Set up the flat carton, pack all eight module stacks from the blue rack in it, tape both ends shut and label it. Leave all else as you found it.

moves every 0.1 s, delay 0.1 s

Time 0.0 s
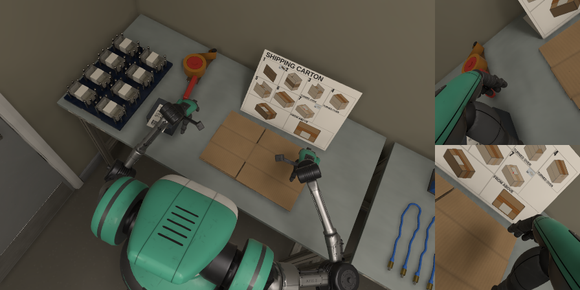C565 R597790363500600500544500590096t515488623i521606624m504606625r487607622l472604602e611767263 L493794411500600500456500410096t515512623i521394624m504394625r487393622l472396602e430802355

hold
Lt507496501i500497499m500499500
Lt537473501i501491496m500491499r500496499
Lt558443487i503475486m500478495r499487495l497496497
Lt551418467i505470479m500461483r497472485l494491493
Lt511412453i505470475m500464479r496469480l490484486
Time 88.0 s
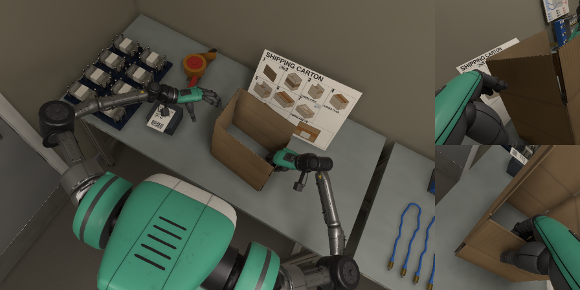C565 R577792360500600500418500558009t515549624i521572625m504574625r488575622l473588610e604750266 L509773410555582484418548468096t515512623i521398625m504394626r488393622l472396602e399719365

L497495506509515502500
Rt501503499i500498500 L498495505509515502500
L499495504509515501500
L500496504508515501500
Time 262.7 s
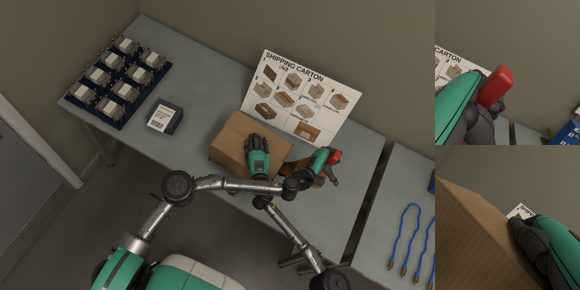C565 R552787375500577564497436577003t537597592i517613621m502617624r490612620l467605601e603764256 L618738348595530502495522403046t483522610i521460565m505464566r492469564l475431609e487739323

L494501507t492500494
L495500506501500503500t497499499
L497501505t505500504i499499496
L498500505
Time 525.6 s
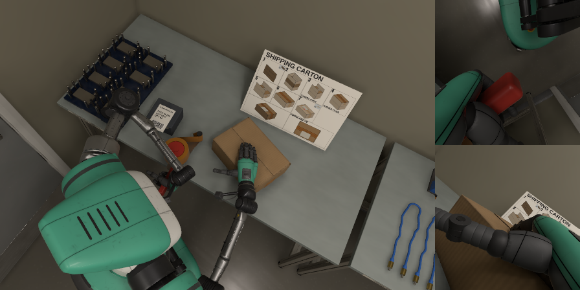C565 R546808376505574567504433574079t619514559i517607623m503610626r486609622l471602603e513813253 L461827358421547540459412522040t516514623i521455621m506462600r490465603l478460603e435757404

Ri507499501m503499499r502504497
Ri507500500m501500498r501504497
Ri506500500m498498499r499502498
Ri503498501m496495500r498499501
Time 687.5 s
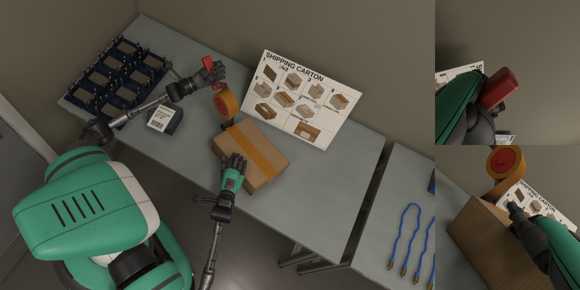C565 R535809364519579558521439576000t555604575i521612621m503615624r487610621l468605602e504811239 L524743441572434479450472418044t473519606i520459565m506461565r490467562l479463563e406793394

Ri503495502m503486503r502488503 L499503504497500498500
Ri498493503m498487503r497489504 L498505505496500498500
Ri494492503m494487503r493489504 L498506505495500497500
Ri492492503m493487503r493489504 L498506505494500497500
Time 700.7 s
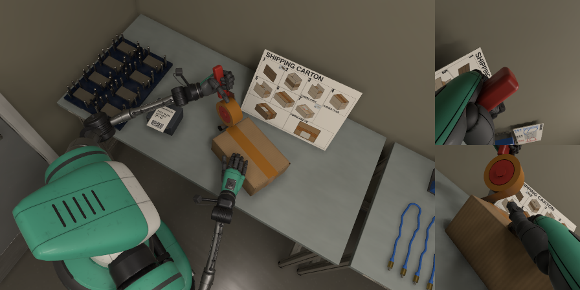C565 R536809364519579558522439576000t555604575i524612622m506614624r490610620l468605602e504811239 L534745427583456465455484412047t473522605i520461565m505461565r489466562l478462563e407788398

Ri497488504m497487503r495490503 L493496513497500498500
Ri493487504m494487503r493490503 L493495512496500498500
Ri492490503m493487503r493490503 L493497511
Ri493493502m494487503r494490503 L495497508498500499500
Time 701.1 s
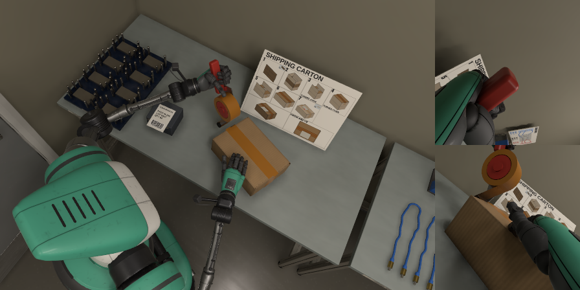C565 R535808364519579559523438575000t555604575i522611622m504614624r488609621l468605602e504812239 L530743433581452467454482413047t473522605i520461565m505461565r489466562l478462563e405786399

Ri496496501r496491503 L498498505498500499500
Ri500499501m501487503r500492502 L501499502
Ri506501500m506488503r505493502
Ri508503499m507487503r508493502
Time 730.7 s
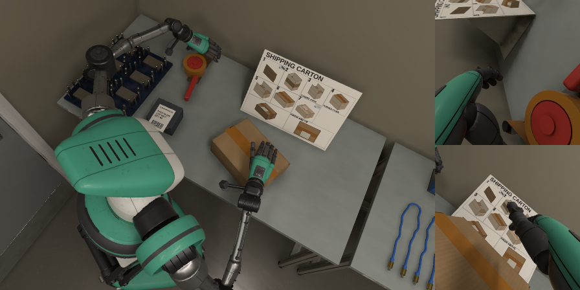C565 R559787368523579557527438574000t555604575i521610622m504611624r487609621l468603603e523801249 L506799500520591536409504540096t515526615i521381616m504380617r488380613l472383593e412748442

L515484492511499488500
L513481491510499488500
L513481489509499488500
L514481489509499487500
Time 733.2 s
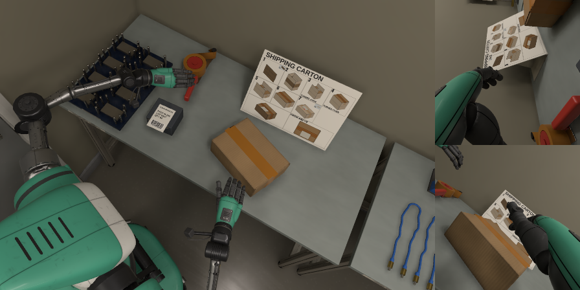C565 R529787331518579559521438576000t555604575i521610622m504611624r487609621l468603603e502801207 L479782452541564565409524533096t515526615i521381616m504380617r488380613l472383593e364747386

B471487507
B482492504
hold
hold
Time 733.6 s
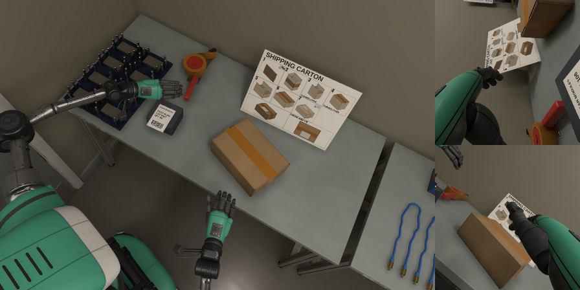C565 R520787319516579560519438576000t555604575i521610622m504611624r487609621l468603603e497801196 L467782438539564567408524531096t515526615i521381616m504380617r488380613l472383593e355747372

hold
hold
hold
hold
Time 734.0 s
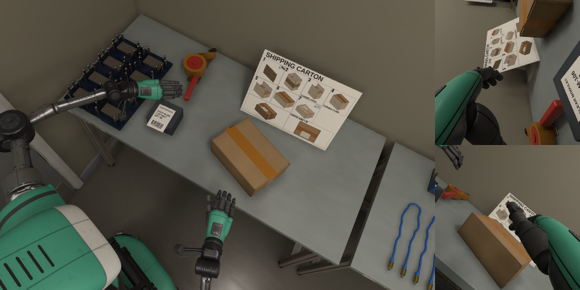C565 R520787319516579559519439577000t555604575i521610622m504611624r487609621l468603603e497801196 L467783439539564566408524530096t515526615i521381616m504380617r488380613l472383593e355747372

hold
hold
hold
hold
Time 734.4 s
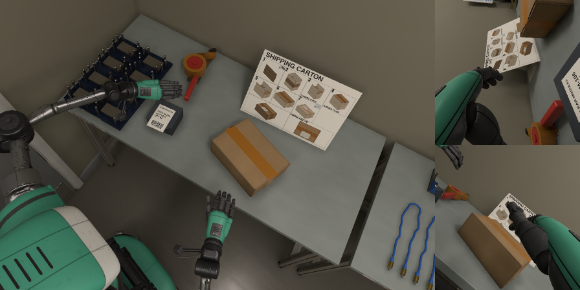C565 R520787319516579560519438577000t555604575i521610622m504611624r487609621l468603603e497801196 L467782438539564566408524531096t515526615i521381616m504380617r488380613l472383593e355747372

L501498499
L502497499501499500500
L503497499
L504496499502499499500
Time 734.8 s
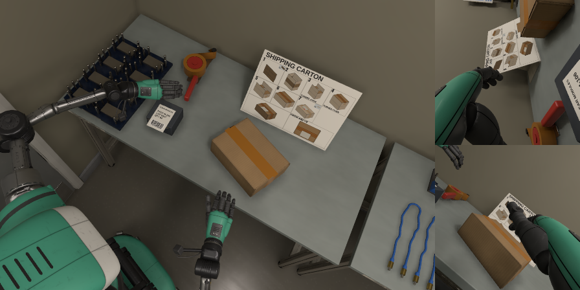C565 R520787319516579560519438576000t555604575i521610622m504611624r487609621l468603603e497801196 L467782438539564567408524530096t515526615i521381616m504380617r488380613l472383593e355747372

L505495498502499498500
L506493498503499498500
L507491497503499498500
L508489496504499498500
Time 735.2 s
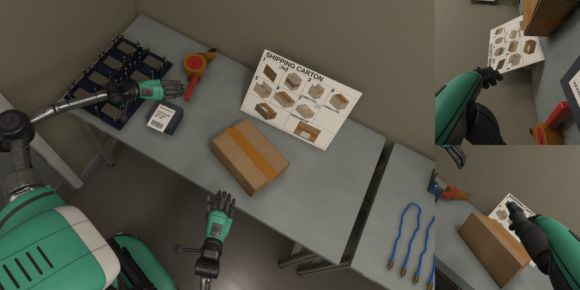C565 R520787319516579560519438577000t555604575i521610622m504611625r487609621l468603603e497801196 L469780438539561569408525530096t515526615i521381616m504380617r488380613l472383593e356746372

L509488495504500497500
L511487493504500496500
L512485492504501495500
L514483489505502495500
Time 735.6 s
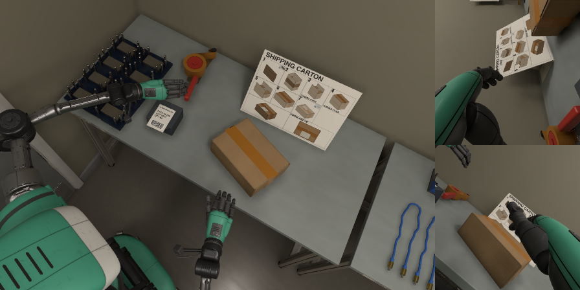C565 R520787319516579560519438577000t555604575i521610622m504611624r487609621l468603603e497801196 L473775436541555573409527530096t515526615i521381616m504380617r488380613l472383593e356746372

L515481487505503494500e503498501
L516480484505504493500
L517479480505505493500e503497501
L518481477505507494500
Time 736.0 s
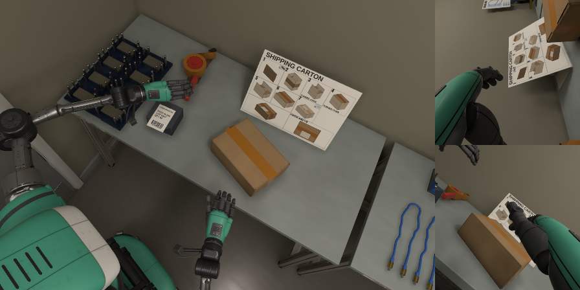C565 R520787319516579560519438576000t555604575i521610622m504611624r487609621l468603603e497800196 L478768432547548574412532535096t515526615i521381616m504380617r488380613l472383593e357746373

L519479473505509493500e503496502
L518482470505509494500
L517483466504511495500
L516483464504512496500
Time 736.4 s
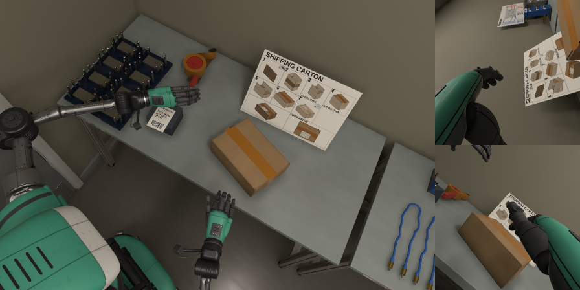C565 R520787319516579559519438577000t555604575i521610622m504611624r487609621l468603603e497801196 L486760421558538572419537546096t515526615i521381616m504380617r488380613l472383593e359745373

L515486462504513497500
L514491459503514499500e505489501
L512493459503514501500e504490500
L510498459503513503500e503496500
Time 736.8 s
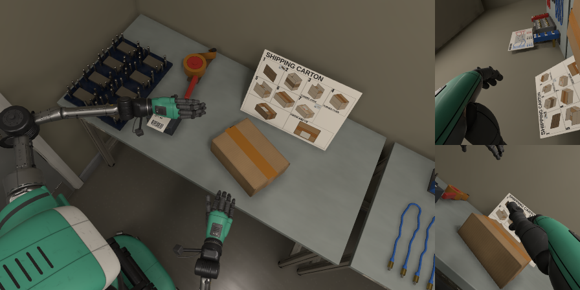C565 R520787319516579560519438577000t555604575i521610622m504611624r487609621l468603603e498801196 L493753406572530563431538561096t515526615i521381616m504380617r488380613l472383593e360742374

L507501460503513504500e503500501
L505504463503512506500e504500501
L503506466503510507500e504500501
L502506469504508508500e503498501
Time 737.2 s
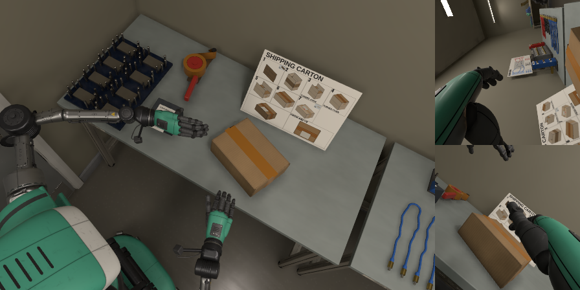C565 R520787319516579559519438577000t555604575i521610622m504611624r487609621l468603603e498801196 L497753388581531549442532575096t515526615i521381616m504380617r488380613l472383593e362741374

L500510472504507509500
Re500502501 L499510476504505509500e504497501
L499508481504503508500
L498510485505501508500e503498500
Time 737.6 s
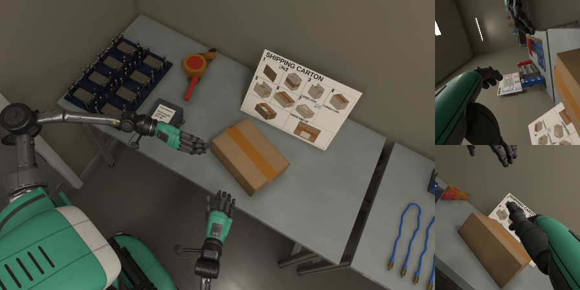C565 R520787319516579560519438577000t555604575i521610622m504611624r487609621l468603603e498802197 L498756376582538542448521583096t515526615i521381616m504380617r488380613l472383593e363740375

L498507488505500507500
L498506490505498506500e502497501
Re502503501 L498505493505497505500
L499503496505496504500e502499500
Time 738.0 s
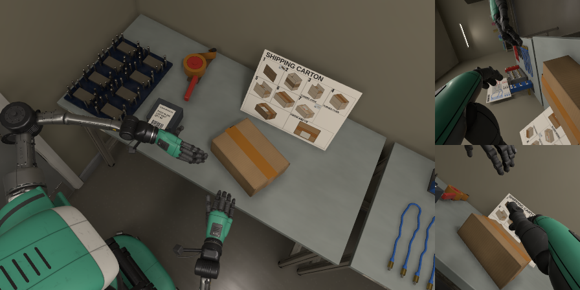C565 R520787319516579560519438576000t555604575i521610622m504611624r487609621l468603603e497801196 L497760370578544544447509584096t515526615i521381616m504380617r488380613l472383593e364738375

L499498498505496502500
L498501498504495501500
L499497499504495500500
L501496500504496500500e502496501
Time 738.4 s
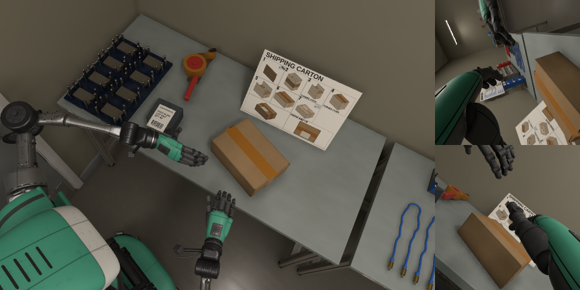C565 R520787319516579560519438576000t555604575i521610622m504611624r487609621l468603603e497801196 L496761369573543553441500581096t515526615i521381616m504380617r488380613l472383593e365737375

L501496500503496499500
L501496500503496499500
L500494500503497498500e501496500
L500495500502497498500
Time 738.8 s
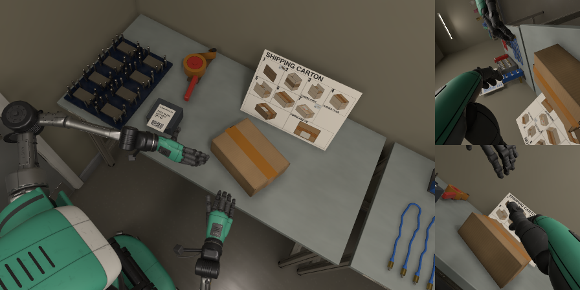C565 R520787319516579560519438577000t555604575i521610622m504611624r487609621l468603603e498802197 L497760369570540559437497577096t515526615i521381616m504380617r488380613l472383593e366737375

L500495499502498498500
L500497499
L500498500501499499500
hold
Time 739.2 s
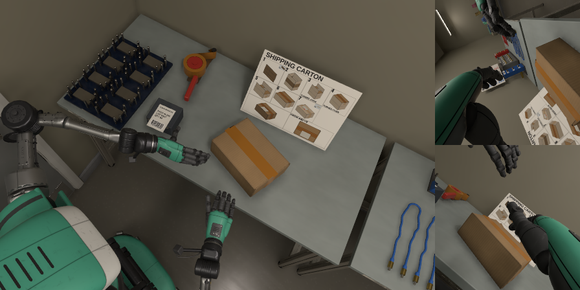C565 R520787319516579560519438577000t555604575i521610622m504611624r487609621l468603603e498802197 L497758369569537562434496575096t515526615i521381616m504380617r488380613l472383593e366736375

hold
hold
hold
L499508503502499503500t500497502i500503502m500504503r500503503l500504504
L498517506504498506500t501490506i500508506m500509506r500509506l500509507e504497501
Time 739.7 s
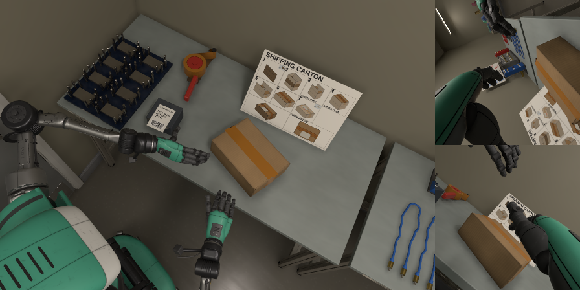C565 R520787319516579560519438577000t555604575i521610622m504611624r487609621l468603603e498802197 L497757369569536563434496575096t515526615i521381616m504380617r488380613l472383593e366736375

L496526508506496510500t501488507i500511507m500512507r500512508l500511509
L494530509507495512500i500512507m500512505r500513506l501510507
L492533509508495513500t500493503i500513505m500512503r500513503l501509506
L491532510508495513500t500491502i500512502m500511501r500512501l501509505
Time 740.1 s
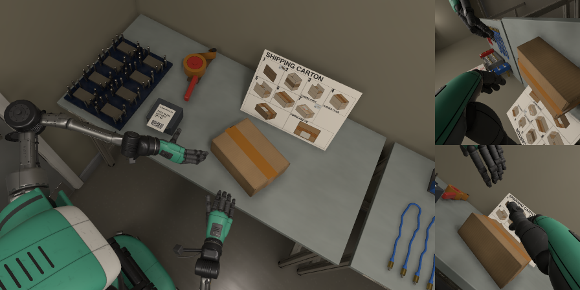C565 R520787319516579560519438577000t555604575i521610622m504611624r487609621l468603603e498802197 L495767372561539569431482571096t515515622i521391623m504392624r488391621l472394601e368736376

L490531510508496514500t500487502i500510501m500511500r500512500l500507504e509498502
L489529511509496514500t500490501i500509500m500512500r500512500l500508504
L488526512509496514500t500494500i500512500m500512500r500512500l500509503
L488526512509496514500t500492500i500512500m500512500r500512500l500510502
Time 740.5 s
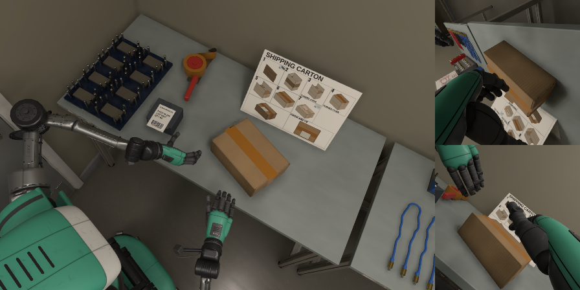C565 R520787319516579560519438577000t555604575i521610622m504611624r487609621l468603603e498802197 L490780377549540577433461563082t515503624i521405625m504407625r488407622l472404607e372736376

L487524511509496514500t500488500i500512500m500512500r500511500l500512501
L486523511509496514500t500488500i500505500m500505500r500505500e511497501
L485520510509497514500t500489500i500505500m500505500r500504500
L484519510509497513500t500497500m500502500
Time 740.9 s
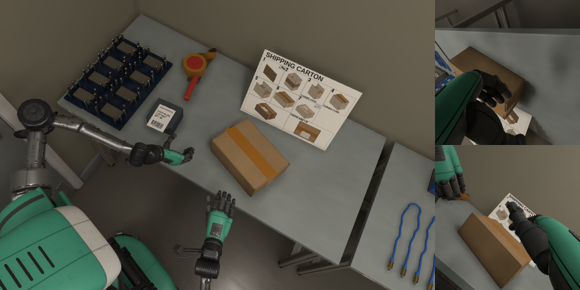C565 R520787319516579560519438577000t555604575i521610622m504611624r487609621l468603603e498801197 L485789382538539584438443554059t515493624i521419625m504420625r488420622l473419611e376736377

L482520509509497514500t500489499i499509499m500506499
L482517510510497514500t500497500i500502500m500501500
L483515510510497514500t500492499i500504500m500502500e510498501
L483514509510497513500t500502501i500497501m500498501
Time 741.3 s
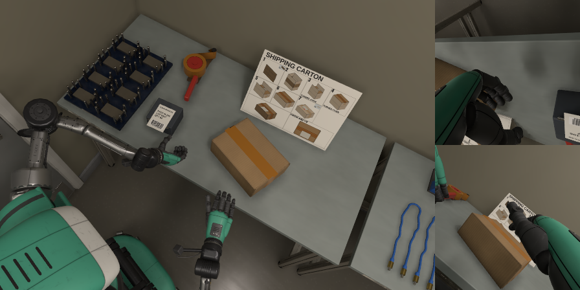C565 R520787319516579560519438577000t555604575i521610622m504611624r487609621l468603603e497801196 L477798387526532591451423541041t515482624i521426625m504425625r488422622l472420609e380736377

L482512507510498513500t500502500i500498500
L482511507510498513500
L482510507509498514500e512498500
L483508507510498514500
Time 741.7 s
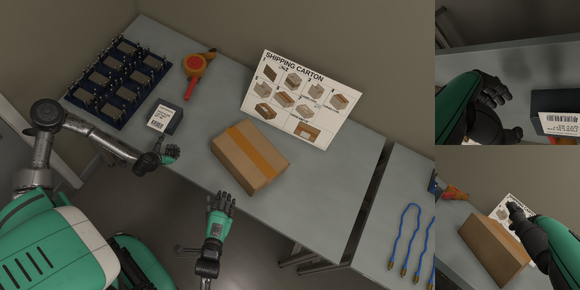C565 R520787319516579560519438577000t555604575i521610622m504611624r487609621l468603603e497801196 L469803391518523596466410528045t515483624i521423625m504423626r488422622l472420609e384736378

L483505506510498513500
L483503506510498513500
L483503505510498513500
L484503504510498513500
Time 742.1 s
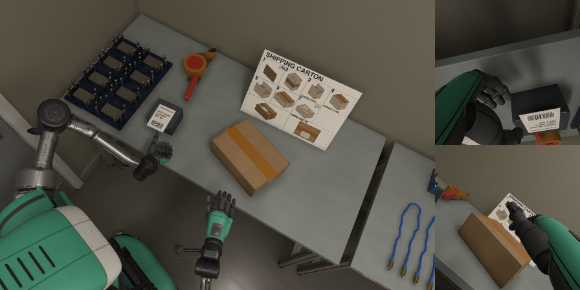C565 R520787319516579560519438576000t555604575i521610622m504611624r487609621l468603603e498802197 L462805394512512599484402514046t515483624i521423625m504423626r488422622l472420609e388736378

L486502504509498510500
L490501503506499507500e509498498
L494500502503499504500
hold
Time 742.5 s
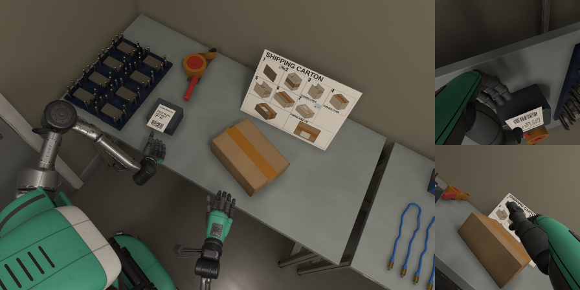C565 R520787319516579559519438577000t555604575i521610622m504611624r487609621l468603603e498801197 L456806395509501600498400501046t515484624i521423625m504423626r488422622l472420609e392736377

hold
L501500500500500500500
L501500501t500497500i500502500m500503500r500503500l500502500
L501501504t500492500i500508500m500509500r500508500l500508500
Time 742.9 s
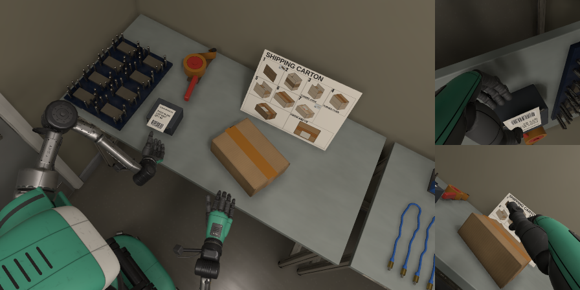C565 R520787319516579559519438577000t555604575i521610622m504611624r487609621l468603603e497801196 L456806396509500600500400500046t515484624i521423625m504423626r488422622l472420609e393735377

L501502507t500498500i500503500m500502500r500506500l500506500
L501504511t500491499i500504500m500502499r500506500l500506500
L502504513t499500500m500503500r500502500l500501500
L502504514t500497500i500505500m500505500r500505500l500505500
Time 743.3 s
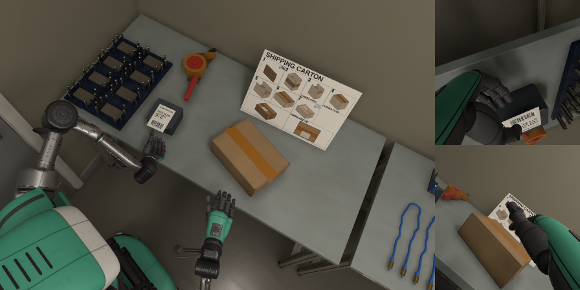C565 R520787319516579560519438576000t555604575i521610622m504611624r487609621l468603603e497801196 L456807398509500600500400500036t515478624i521428625m504427625r488429622l472427609e392736377

L502503515t500498500m500505500
L501502513t500497500i500504500m500504500
L501500511t500497500e495504501
L501500510t500493499i500504499m500502499
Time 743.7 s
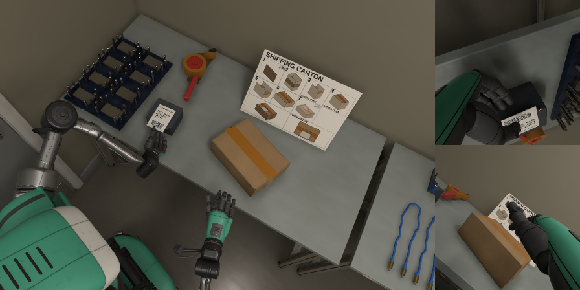C565 R520787319516579560519438577000t555604575i521610622m504611624r487609621l468603603e497801196 L457808404508500600500400500028t515475624i521432625m504432625r488433622l472431609e391737377

L501500510t501483495i500509497m500505498e493507501
L501499509t500501500i500500501m500501500
L500500506t500497499i500502500m500501500
L500500503t499509503i500495502m500497501
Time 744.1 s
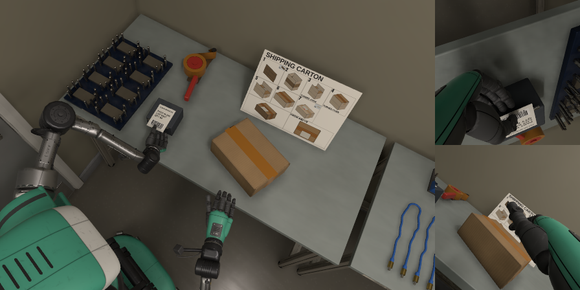C565 R520787319516579560519438576000t555604575i521610622m504611624r487609621l468603603e497801196 L457808408509500600500400500010t516463621i521439624m504437624r488434622l472432609e389739378

hold
hold
Li500499500
hold
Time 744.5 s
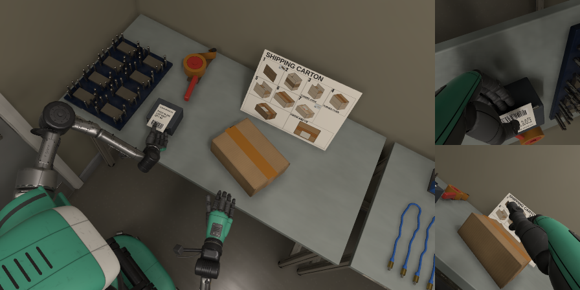C565 R520787319516579560519438577000t555604575i521610622m504611624r487609621l468603603e497801196 L457808409509500600500400500023t515472624i521434626m504434625r488434622l472432609e389739378

hold
hold
L499500499
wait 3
Lt500494500i500505500m500505500r500505500l500505500
hold
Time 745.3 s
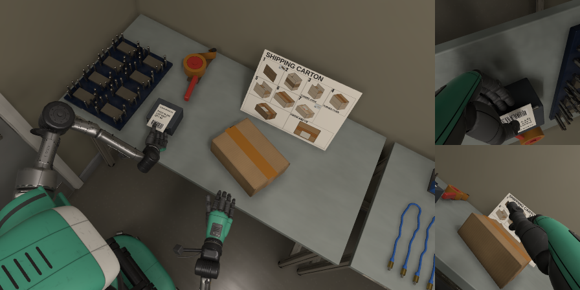C565 R520787319516579560519438576000t555604575i521610622m504611624r487609621l468603603e497801196 L457809409509500600500400500023t515472624i521434625m504434625r488434622l472432609e389739378

Li500506500m500505500r500505500l500506500
Lt500495500i500506500m500505500r500505500l500506500
Lt500496500i500506500m500505500r500505500l500506500
Lt500495500i500506500m500505500r500505500l501506500
